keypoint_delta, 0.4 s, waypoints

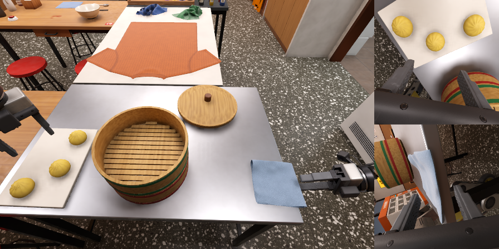R 355 530 213, -92 39 7, 39 92 -2, 57. L -384 363 254, 0 100 -1, 66 0 75, 74. Base. Head 2 50. Camera 1325, 0 77 64, 100 0 0

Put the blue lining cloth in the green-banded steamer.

R479510501502503500497494501 L500500500 B500500500
